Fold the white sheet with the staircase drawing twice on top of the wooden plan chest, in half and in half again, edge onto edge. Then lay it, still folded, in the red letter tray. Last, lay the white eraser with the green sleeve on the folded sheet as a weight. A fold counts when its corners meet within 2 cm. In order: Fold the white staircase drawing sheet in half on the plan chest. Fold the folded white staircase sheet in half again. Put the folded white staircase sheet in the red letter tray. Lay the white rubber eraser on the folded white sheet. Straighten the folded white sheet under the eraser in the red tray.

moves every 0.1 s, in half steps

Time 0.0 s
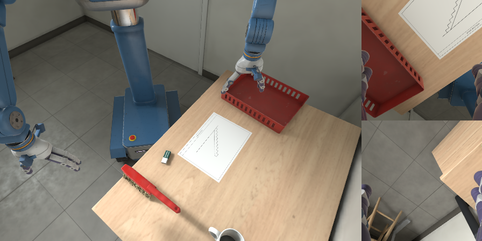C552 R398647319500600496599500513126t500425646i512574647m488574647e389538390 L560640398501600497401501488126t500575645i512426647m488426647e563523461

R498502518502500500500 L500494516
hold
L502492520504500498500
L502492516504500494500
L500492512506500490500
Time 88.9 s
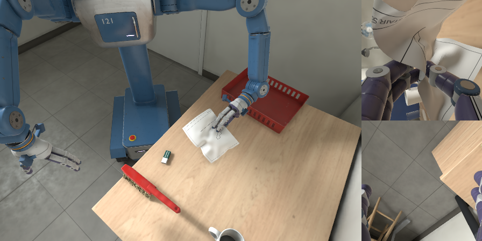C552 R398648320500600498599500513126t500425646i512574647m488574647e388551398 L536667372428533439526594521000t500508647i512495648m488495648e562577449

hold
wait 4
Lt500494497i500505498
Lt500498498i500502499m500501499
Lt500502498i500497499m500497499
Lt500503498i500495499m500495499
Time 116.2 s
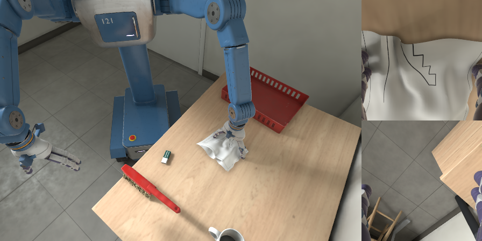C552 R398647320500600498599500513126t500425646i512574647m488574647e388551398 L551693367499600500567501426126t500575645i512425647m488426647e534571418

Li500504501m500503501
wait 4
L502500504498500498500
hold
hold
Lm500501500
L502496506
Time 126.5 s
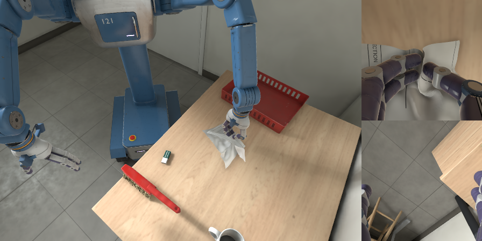C552 R398648320500600498599500513126t500425646i512574647m488574647e388551398 L553679370500600500567500426002t500510643i512492645m488490645e538559426

L502486506m500503499
hold
hold
hold
L502496508500476500500
L502496508500448500500
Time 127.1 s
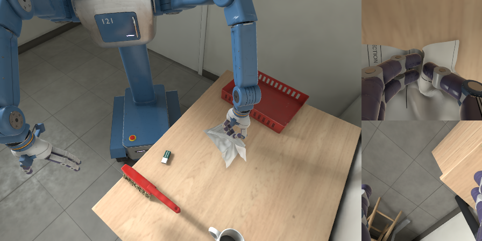C552 R398648320500600498599500513126t500425646i512574647m488574647e388551398 L553678370500600500572500430002t500510643i512492645m488490645e538558427

L502496508500422500500
L500498506502400500500
L500498506502390500500
L502496508500386500500
L502496508500386500500
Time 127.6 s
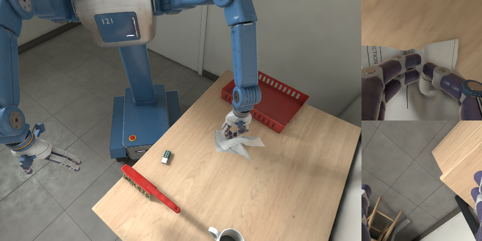C552 R398648320500600498599500513126t500425646i512574647m488574647e388551398 L553678370499600500599501512002t500510643i512492645m488490645e539558427

L502496508500388500500
L502498506502388500500
L502496506502386500500
L500496506502388498500
L500496508500386498500
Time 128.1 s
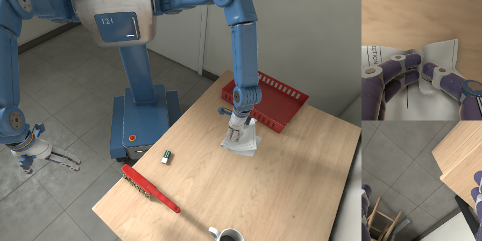C552 R398648320500600498599500513126t500425646i512574647m488574647e388551398 L553678370499600500550500587002t500510643i512492645m488490645e538558426

L502498508500388500500t500496499
L502496508500386500500
L502496508500388500500i500503499
L502496506500388500500t500495498i500504499m500503499
L502498506500388500500
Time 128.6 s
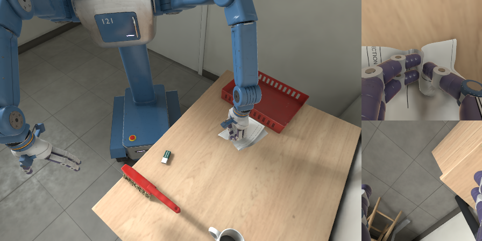C552 R398648320500600498599500513126t500425646i512574647m488574647e388551398 L553678370499600500443500582001t500509644i512491645m488490645e539558427

L500498508502388500500
L500496508502402500500m500504499
L502496506500418498500
L502496506500438498500
L502496508500456498500i500504499
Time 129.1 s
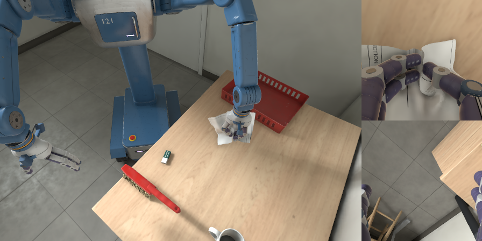C552 R398648320500600498599500513126t500425646i512574647m488574647e388551398 L553678370499600500401499514001t500509644i512492645m488491645e538558427

L502496508500476500500
Lt500495498
hold
hold
hold
L480502484500498504500
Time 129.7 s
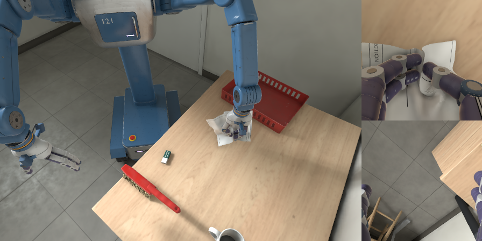C552 R398648320500600498599500513126t500425646i512574647m488574647e388551398 L553678370499600500400499504001t500509644i512492645m488491645e539558427

L457506461500498512500
L441506449500500516500
L437508445498500518500
L447518455498500518500
L464526471498500516500
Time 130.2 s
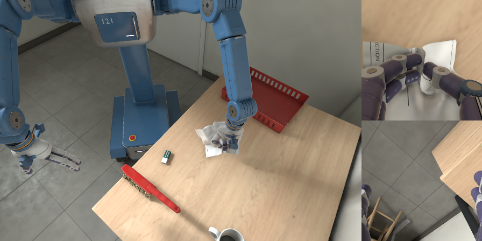C552 R398648320500600498599500513126t500425646i512574647m488574647e388551398 L541681358488599500401488503001t500509644i512492645m488491645e528566416

L482530486498500512500
L496528500
L500516506498500504500
hold
hold
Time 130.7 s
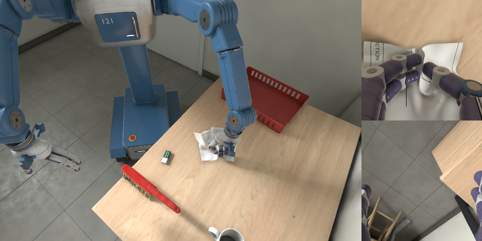C552 R398648320500600498599500513126t500425646i512574647m488574647e388551398 L537688355480598500402480504001t500509644i512492645m488491645e528573414

hold
hold
L502498504500500496500t500498499i500501499m500501500
L502498504500498494500t500513502i500486502m500486502
L500498506500498492500t500531503i500469502m500472502
L498494506500500492500t500533502m500468501
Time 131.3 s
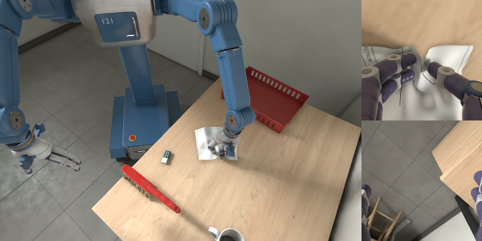C552 R398648320500600498599500513126t500425646i512574647m488574647e388551398 L537688355483599499402483503025t500522646i512480647m488479647e527572414

L498490506500500488500t500524499i500475499m500476499
L500484504498500486500t500512499
L500476504498500486500
L498470506500500486500
L498464506500498484500i500499500
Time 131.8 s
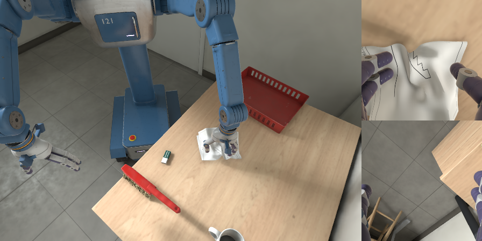C552 R398648320500600498599500513126t500425646i512574647m488574647e388551398 L537683355494600498400494504073t500546646i512455646m488455646e524565414

L498460506500498486500
L500458504
L502460506502500496500
L502466506
L500472506
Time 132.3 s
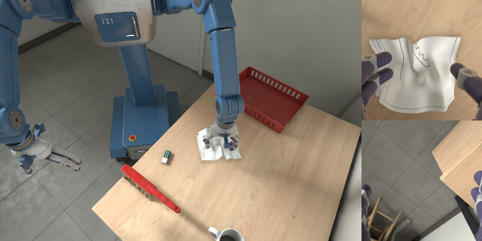C552 R398648320500600498599500513126t500425646i512574647m488574647e388551398 L537674355501600498400501503074t500546646i512455646m488455646e522557416

L500484506500500500500
L502492504
hold
hold
L501494538500496506500t500506500i500494500m500494500
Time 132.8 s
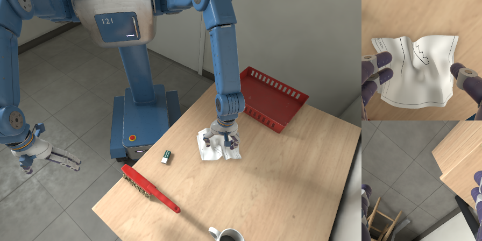C552 R398648320500600498599500513126t500425646i512574647m488574647e388551398 L537672355501600499400501503074t500546646i512455646m488455646e522556417

L501490570500492512500t500518500i500482500m500482500
L501494586500490516500t500528500i500476501m500476501
L501504580500490516500m500482501
L503522552500494514500t500511499i500488499m500488499
L504538522500498510500t500503499i500494499m500494499
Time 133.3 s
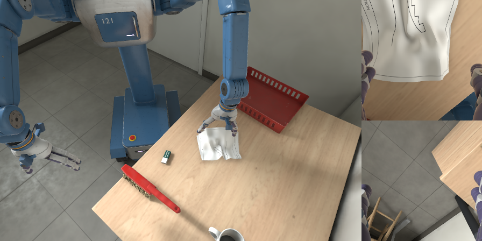C552 R398647320500600498599500513126t500425646i512574647m488574647e388551398 L536673371488599497401488497126t500574646i512429647m488429647e535551428

L504540506502500508500
L504532504
L504524506500500504500
L502522506498500504500
L504520506500500504500
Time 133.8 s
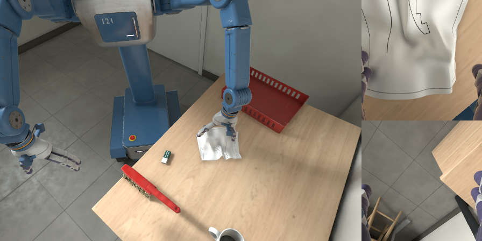C552 R398647320500600498599500513126t500425646i512574647m488574647e388551398 L537682371482598498402482497126t500575645i512426646m488426646e536559424

L504518504500500504500
L502516504500498504500
L502514506500498504500
L502510506
L504508506500500502500
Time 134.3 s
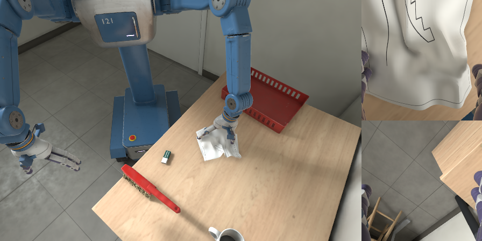C552 R398648320500600498599500513126t500425646i512574647m488574647e388551398 L537687371478598498402478496126t500575645i512426646m488426646e537563423

L502506506500500502500
L502502504
L502500504
hold
hold
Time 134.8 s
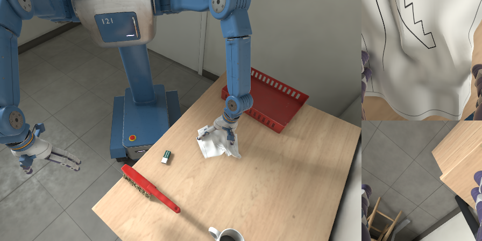C552 R398648320500600498599500513126t500425646i512574647m488574647e388551398 L537689371477597498403477497126t500575645i512426646m488426646e537565422

hold
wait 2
L500500506500500494500
L498504506500500488500
L496506506500500486500
L496508504502498484500
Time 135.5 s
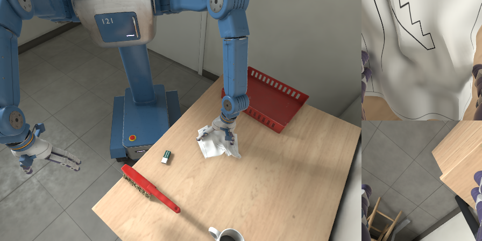C552 R398648320500600498599500513126t500425646i512574647m488574647e388551398 L537690371482598498402482497126t500575645i512426646m488426646e535564421

L498506504502498484500
L500504506500500488500
L500502506500500492500
hold
hold
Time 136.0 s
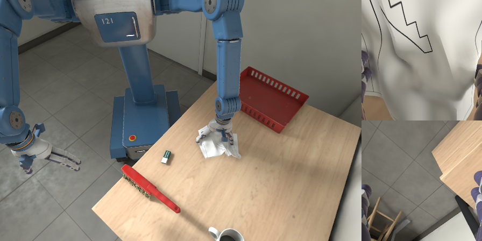C552 R398648320500600498599500513126t500425646i512574647m488574647e388551398 L536692371492600498400492496126t500575645i512426646m488426646e531563419

L502496504500500500500
hold
hold
hold
L508498506t500495500i500506500m500506500
L514498508t500494500i500510500
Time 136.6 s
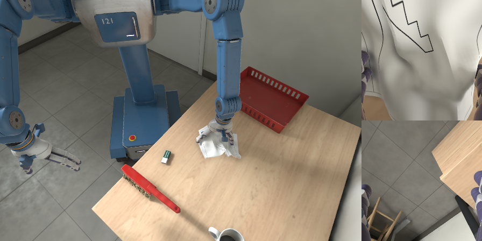C552 R398648320500600498599500513126t500425646i512574647m488574647e388551398 L537692371492600498400492496126t500574645i512427647m488427646e531564419

L512498506t500495500i500505500m500505500
L508498506t500496500i500505500m500505500
L508500506t500497500
L506500506500500498500t500497500m500503500
L504500506500500494500t500496501i500504501m500504501
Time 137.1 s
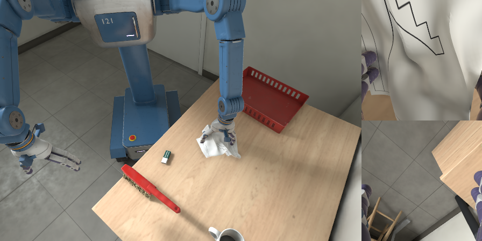C552 R398648320500600498599500513126t500425646i512574647m488574647e388551398 L539692371492600498400492497113t500567646i512436647m488436647e532564419

L502500506500500492500t500483503i500514502m500514502
L500500506500500492500t500473502i500522502m500522502
L500502506502498492500t500481501i500516501m500516501
L500504506502498490500t500493500i500508500m500507500
L500506506500500490500t500501499i500503499m500500499
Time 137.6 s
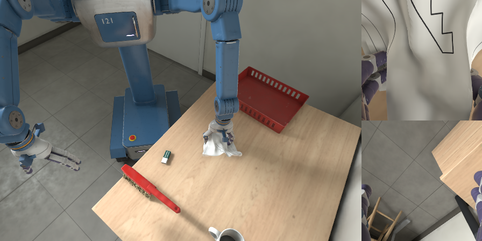C552 R398647320500600498599500513126t500425646i512574647m488574647e388551398 L539692371500600498400500496075t500545648i512451648m488454648e529564418

L500506506500500492500t500503499
Lt500502498i500503499m500500499
Lt500501499i500504499m500501499
Lm500502499
L502502508i500504499
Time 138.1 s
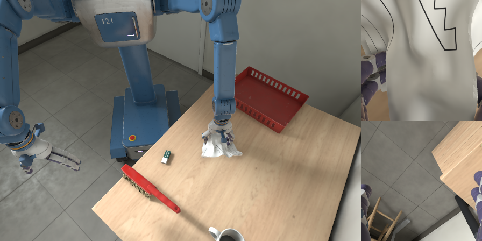C552 R398648320500600498599500513126t500425646i512574647m488574647e388551398 L539693371502600498400502496075t500547646i512453647m488456647e528564417

Lm500501500
Li500503500
L500498506500500500500
hold
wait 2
L500496506
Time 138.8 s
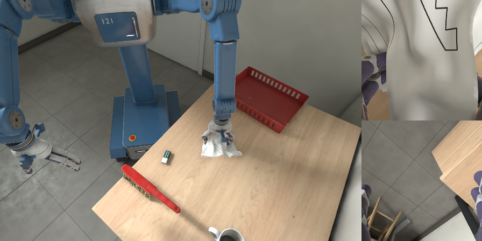C552 R398648320500600498599500513126t500425646i512574647m488574647e388551398 L539693371502600498400502496074t500547646i512455646m488457647e529564417

L500496506500500500500
hold
L502498506i500502500
Lt500499499
L502500506t500502501i500499501m500497501
L504502506502500496500t500514502i500487502m500485502
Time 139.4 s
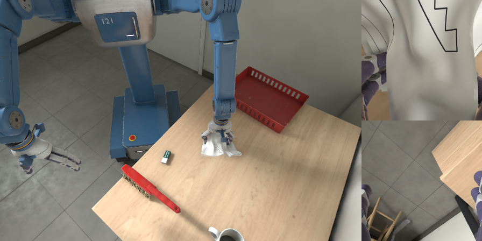C552 R398648320500600498599500513126t500425646i512574647m488574647e388551398 L538693371502600498400502496075t500548646i512455647m488456647e529564417

L504502506t500525500i500479501m500478501
L502504508t500523499i500478500m500477500
Lt500516498i500483499m500483498
L502504508t500511497i500490498m500490498
Lt500508497
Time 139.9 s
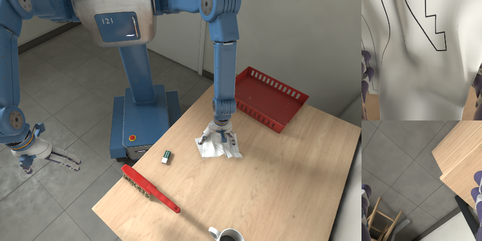C552 R398648320500600498599500513126t500425646i512574647m488574647e388551398 L539693371502600498400502496126t500576646i512427647m488428647e528564417

L502502508t500505497
hold
Lt500500499
Lt500499500
Lt500498501
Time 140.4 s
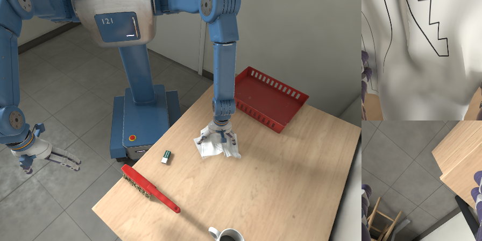C552 R398648320500600498599500513126t500425646i512574647m488574647e388551398 L539694372503600499400503496126t500579643i512426646m488426647e528564417

Lt500497502
Lt500496502
Lt500495503m500499500
Lt500494503
Lt500494503
Lt500494503m500501500
hold
Lt500494502
L502498506t500494502
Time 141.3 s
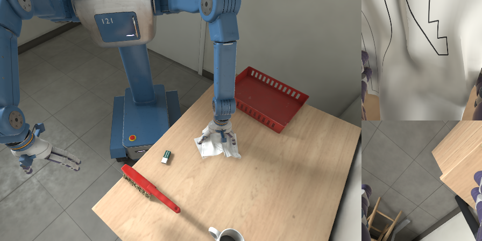C552 R398647320500600498599500513126t500425646i512574647m488574647e388551398 L539693372502600499400502497126t500577645i512426646m488426647e528564417

L502482508t500494502
L502462506
L502438504500500500500t500501500
L502426498t500503499
L506438476500496500500t500504499
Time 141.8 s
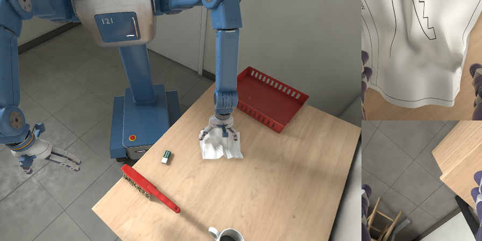C552 R398648320500600498599500513126t500425646i512574647m488574647e388551398 L539682371502600498400502497126t500573647i512426646m488426647e530556421

L507456454500494500500
L505476450502494500500
L503486458
L502494480500498500500
L502496496
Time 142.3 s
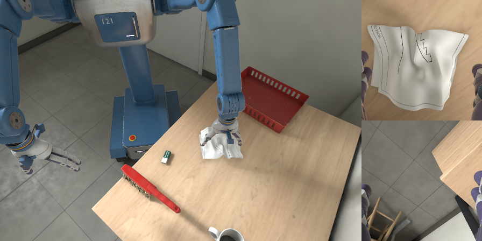C552 R398648320500600498599500513126t500425646i512574647m488574647e388551398 L539676360502600499400502493126t500576646i512426646m488426647e525557418

hold
hold
hold
hold
L500500510500504498500t500488500i500512500m500512500
L500506514500506498500i500513500
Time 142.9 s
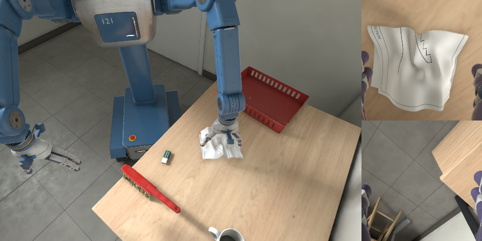C552 R398648320500600498599500513126t500425646i512574647m488574647e388551398 L539676360502600499400502494126t500572647i512429647m488430647e525557418

L502510510t500490499i500511500m500511500
L506510506t500493499m500503500
L506510506t500494500i500505500m500504500
L506512506t500499500i500502500m500501500
L506512506t500493502i500511501m500511501
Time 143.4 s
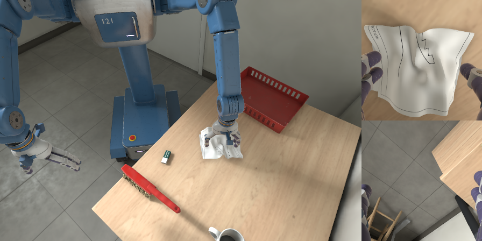C552 R398648320500600498599500513126t500425646i512574647m488574647e388551398 L540680360502600499400502496100t500559646i512442647m488441647e525559417

L506510506t500499500i500501500m500502500
L506510504t500492500i500508500m500507500
L506512504t500502498i500497499m500497499
L506510506
L506508506t500504499
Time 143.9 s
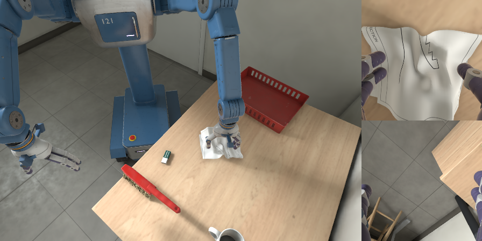C552 R398648320500600498599500513126t500425646i512574647m488574647e388551398 L541683360502600499400502496094t500557646i512446647m488445647e526562416

L506508506
L506506506
L504502506
hold
hold
L500498504t500493500i500506500m500505500
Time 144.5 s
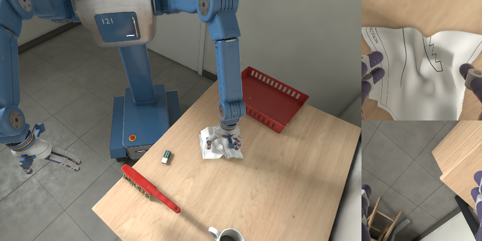C552 R398648320500600498599500513126t500425646i512574647m488574647e388551398 L542685361502600499400502496097t500558645i512444646m488443647e526564416

L500500504
Lt500495500m500505500
L500500506m500502500
L500500506t500489501i500509501m500509501
L500502506t500499500i500503500m500503500
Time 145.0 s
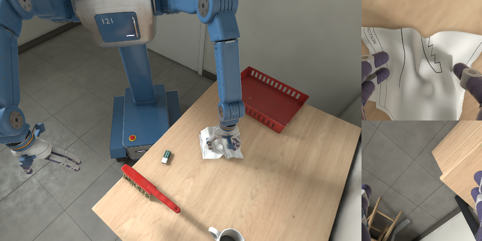C552 R398648320500600498599500513126t500425646i512574647m488574647e388551398 L542686361502600499400502496082t500550646i512451647m488450647e526564416

L500504504t500491500i500509500m500510500
L500508504t500505500i500496500m500497500
L502510506t500505500m500496500
L502512506
L502514506
